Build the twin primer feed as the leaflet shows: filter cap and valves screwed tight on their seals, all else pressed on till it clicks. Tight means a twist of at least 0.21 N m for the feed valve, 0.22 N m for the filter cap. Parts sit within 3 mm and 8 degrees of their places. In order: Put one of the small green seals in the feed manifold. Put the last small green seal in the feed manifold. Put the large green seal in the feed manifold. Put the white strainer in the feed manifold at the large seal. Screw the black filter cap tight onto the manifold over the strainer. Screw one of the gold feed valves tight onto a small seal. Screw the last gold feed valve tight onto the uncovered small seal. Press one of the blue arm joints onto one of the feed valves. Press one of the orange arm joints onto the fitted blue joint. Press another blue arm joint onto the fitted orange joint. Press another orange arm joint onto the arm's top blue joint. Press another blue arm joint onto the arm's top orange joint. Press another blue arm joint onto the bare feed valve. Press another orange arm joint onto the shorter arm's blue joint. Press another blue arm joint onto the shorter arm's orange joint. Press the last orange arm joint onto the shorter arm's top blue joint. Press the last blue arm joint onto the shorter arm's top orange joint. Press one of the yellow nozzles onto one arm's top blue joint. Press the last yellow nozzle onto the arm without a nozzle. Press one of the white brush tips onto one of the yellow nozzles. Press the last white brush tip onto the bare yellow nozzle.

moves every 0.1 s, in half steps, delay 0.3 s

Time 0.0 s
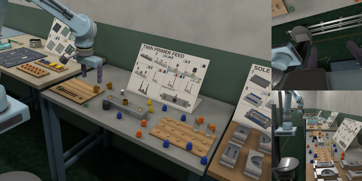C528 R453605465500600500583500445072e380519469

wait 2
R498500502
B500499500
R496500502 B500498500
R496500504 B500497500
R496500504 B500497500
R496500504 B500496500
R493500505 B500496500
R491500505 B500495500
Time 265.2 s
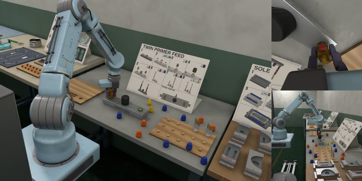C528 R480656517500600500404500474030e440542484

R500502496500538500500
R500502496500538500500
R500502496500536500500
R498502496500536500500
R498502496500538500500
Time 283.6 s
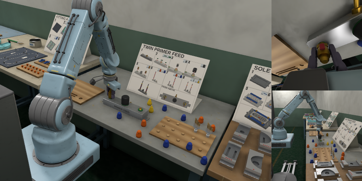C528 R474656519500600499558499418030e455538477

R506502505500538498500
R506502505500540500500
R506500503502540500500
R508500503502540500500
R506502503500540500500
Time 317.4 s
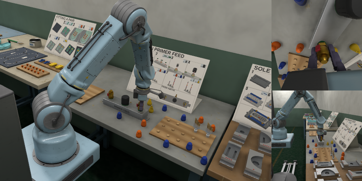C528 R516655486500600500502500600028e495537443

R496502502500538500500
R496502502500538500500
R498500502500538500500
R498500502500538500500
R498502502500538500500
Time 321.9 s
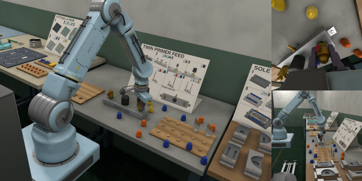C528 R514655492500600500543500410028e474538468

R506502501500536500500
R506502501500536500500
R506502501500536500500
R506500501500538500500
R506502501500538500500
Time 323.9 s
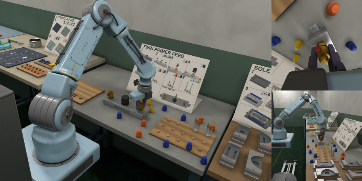C528 R519655492500600500419500441028e465544480

R502502496500536500500
R502500496500536500500
R503502494500538500500
R503502494500538500500
R503502494500538500500
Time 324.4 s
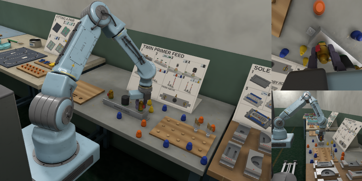C528 R519655490500600500404500473028e463546483

R500500496500536500500
R500502496500536500500
R500502496500538500500
R500502496500538500500
R500500496500538500500
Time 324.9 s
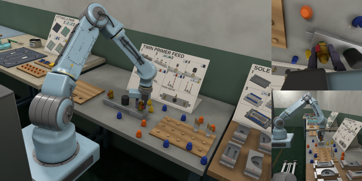C528 R520655489500600500400500508028e460549486

R500502496500536500500
R498502496500538500500
R498502496500538500500
R498500496500530500500
R500502498500520500500
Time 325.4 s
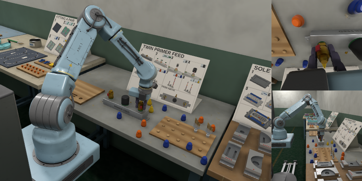C528 R519655488500600500409500542028e457552489

R500502498500514500500
R500502498500512500500
R500500498500512500500
R500502498500512500500
R500502498500510500500
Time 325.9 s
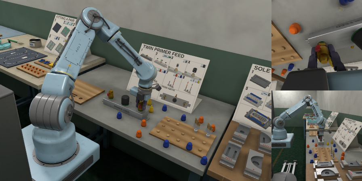C528 R519655487500600500423500563028e455554492

hold
hold
hold
hold
hold
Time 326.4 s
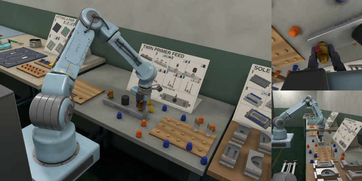C528 R519655487500600500429500570028e454555493

hold
hold
R500500500
hold
hold
hold
R500500500500500500527
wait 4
R506500497500492500500
R513500493500482500500
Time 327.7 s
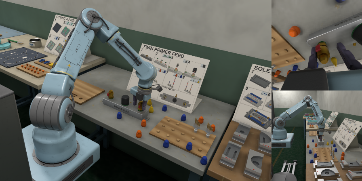C528 R519655487500600500429500570055e454555493

R517500493500474500500
R514500497500466500500
R512500501500462498500
R507500507500460500500
R503500508498462500500
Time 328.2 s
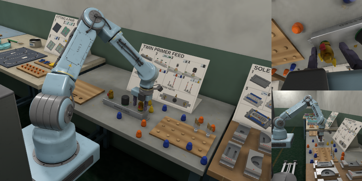C528 R521655486500600500421500561055e457554491

R503500510500462500500
R501500510500462500500
R503500508500462500500
R501500510500462500500
R501500510500462500500
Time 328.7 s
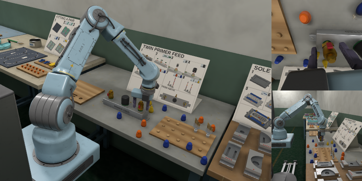C528 R523655488500600500403500525055e461551487

R501500510500462500500
R499498508500462500500
R497498508500462500500
R497500510500462500500
R499500510500462500500
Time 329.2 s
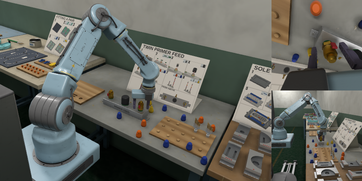C528 R523655490501600500401501489055e464548484

R497500510500462500500
R495500508500462500500
R495500508498462500500
R495500508500462500500
R495500508500462500500
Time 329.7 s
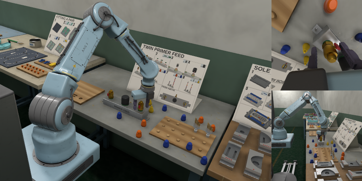C528 R522655493501600500411501454055e466546481

R493500505500462500500
R491500507500462500500
R491500507500462500500
R493500505500462500500
R493500505500462500500
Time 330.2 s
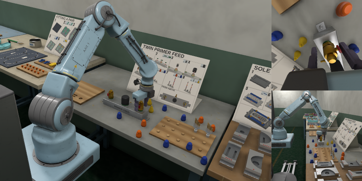C528 R521655495501600500431501428055e467544479

R491500505500462502500
R490500503498462500500
R492500501498462500500
R490500503500462500500
R490500503500462500500
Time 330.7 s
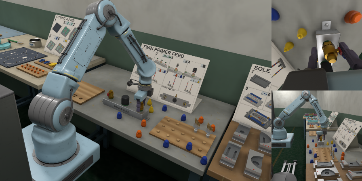C528 R519655496500600500461500408055e469542476

R490500499500462500500
R492502499500462500500
R492502499500462500500
R490500499500462500500
R490498499500462500500
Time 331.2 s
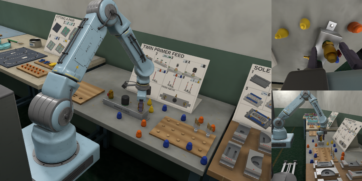C528 R516655496501600500500500400055e471540473

R490500497500462500500
R490500497500462500500
R492500495500462500500
R492500495500462502500
R492500495500462500500
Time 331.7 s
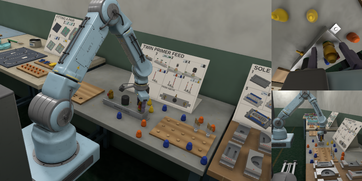C528 R514655496501600500533500405055e473539470

R492500495500462500500
R492500495500462500500
R495500493500462500500
R493500491500462500500
R493500491500460500500
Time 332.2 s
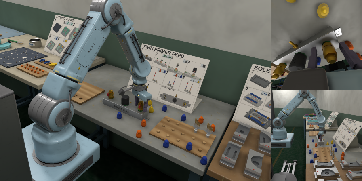C528 R512655495500600500567500426055e476537466

R495500491498462500500
R497500492498462500500
R497500492500462500500
R497498492500462500500
R497498492500462500500
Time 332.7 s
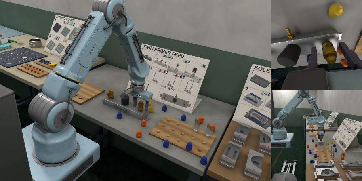C528 R510655493500600500588500452055e477536463

R499500490500462500500
R499500490500462500500
R499500490500462500500
R501500490500462500500
R501500490500462502500
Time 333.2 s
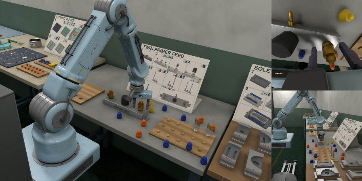C528 R509655490501600500600499490055e481534458

R501500490500462502500
R503500490500462500500
R503500492500462500500
R503500490500462500500
R505500490500462500500
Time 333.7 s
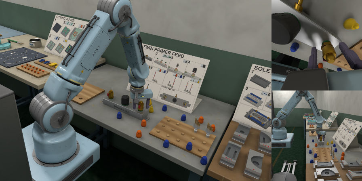C528 R510655488500600500596500526055e484534454

R505500492500462500500
R505500494500462500500
R505500492500462500500
R507500493500462500500
R507500495500462500500
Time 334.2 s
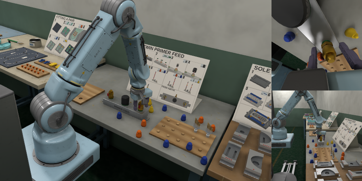C528 R511655485500600500583500556055e487534451

R509500495500462500500
R509500495500462500500
R509502495500462500500
R509500495500462500500
R510500497500462500500
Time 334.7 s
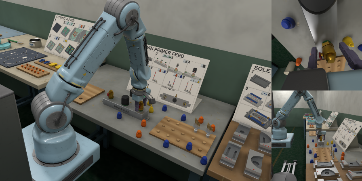C528 R512655484500600500557500582055e490535447

R510500497500462500500
R508500499500462502500
R508500499500462502500
R510500499500462500500
R508500501500462500500
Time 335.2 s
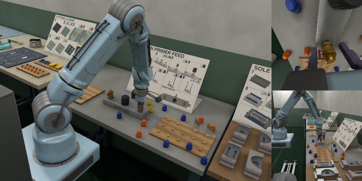C528 R515655483501600500524500597055e494536443

R508500501500464500500
R506500501500478500500
R504500500500492500500
R500500500
hold
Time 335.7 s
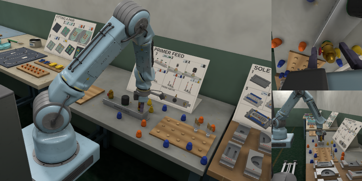C528 R517655483500600500486500599055e498538439

hold
hold
R504500500500484500500
R508500503500468500500
R510500503500462500500
R510500503500462500494
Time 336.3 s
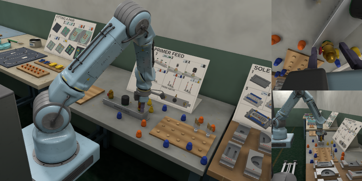C528 R517655483500600500484500599055e499538439

R505500507500462500500
R503500508500464500486
R501500512500464500500
R501502512500466500494
R499502512500472500500
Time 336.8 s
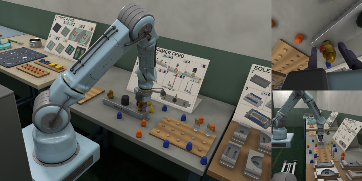C528 R519655484500600500453500588049e502540436

R497500508500478500497
R497498506
R498500504500496500500
hold
hold
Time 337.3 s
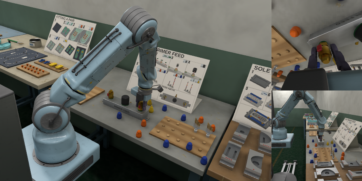C528 R519655487501600500430501571033e504542436

hold
R500500500500500500483
hold
hold
hold
hold
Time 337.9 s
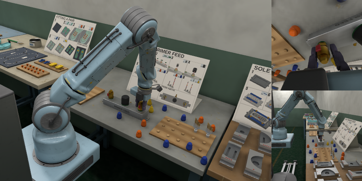C528 R519655487501600500428501570031e504542436

hold
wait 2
R500500500500510500500
R498500498500524500500
R498502498500534500500
R496502498500538500500
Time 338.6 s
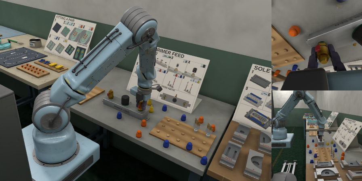C528 R519655487500600500429500570028e504542436

R496504498500538500500
R496502498500538500500
R496502498500538500500
R496502500500538500500
R496504500500536500500
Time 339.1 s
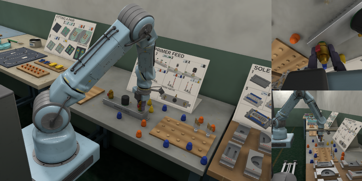C528 R518655486500600500455500589028e502540438

R496502500500536500500
R496502500500538500500
R496502502500538500500
R496502502500538500500
R496502502500538500500
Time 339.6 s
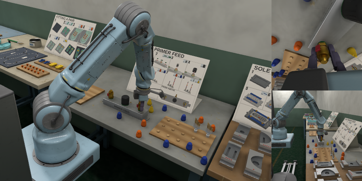C528 R517655486500600500492500600028e498538441

R496502502500538500500
R496502502500536500500
R496502504500538500500
R496502504500538500500
R496502504500536500500
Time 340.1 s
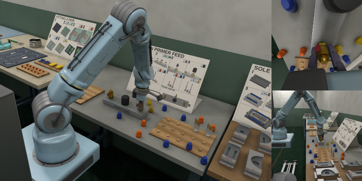C528 R515655486500600499528500596028e495537444

R496502504500538500500
R497502506500538500500
R497502506500538500500
R497502506500538498500
R497502506500536498500
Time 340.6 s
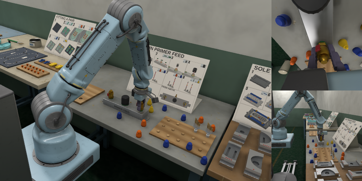C528 R514655486500600499557501582028e493536447

R497502506500536500500
R497502506502536500500
R499502508502538500500
R499502508500538500500
R499502508500536500500
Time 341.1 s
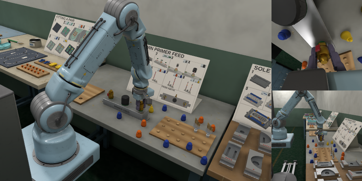C528 R513655487500600500584500554028e489536451

R499502508500536500500
R501500508500538500500
R501502508500538500500
R501502508500536498500
R501502508500536498500
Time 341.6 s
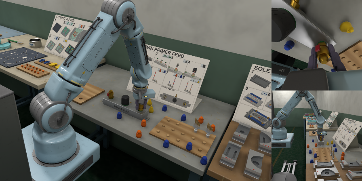C528 R513655488500600500598500521028e486535454

R501500508500536500500
R503502508502536500500
R503502508502536498500
R503502508500538498500
R503500508500538500500
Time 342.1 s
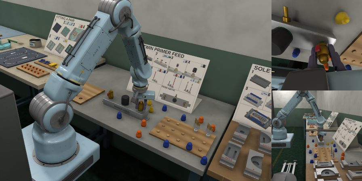C528 R513655490500600500599500486028e483536457

R505502509500536500500
R505502507500536498500
R505502507500538498500
R505502507502538498500
R505502507502536498500
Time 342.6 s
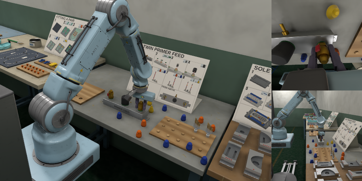C528 R513656491500600499590500456028e481536460

R505502507500528500500
hold
hold
hold
R504502504500508498500
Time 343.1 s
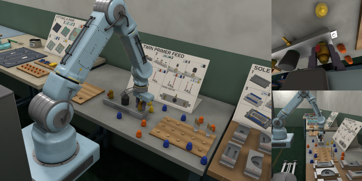C528 R513656492500600500571500430028e479537463

R506502505500522498500
R508502505500532498500
R508502505500536498500
R508502505500536498500
R508502505500536498500
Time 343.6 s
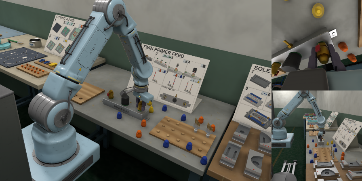C528 R514656492500600500563500422028e478537464

R508502505500538498500
R508502503500538498500
R508502503500536498500
R508502503500536498500
R508502503500538498500
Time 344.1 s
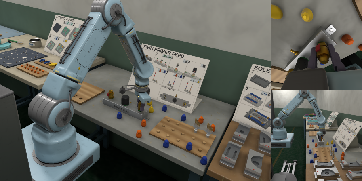C528 R515656493500600500528500404028e475538468

R508502503500538500500
R508502501500536500500
R508502501500536498500
R508502501500538498500
R508502501500538498500
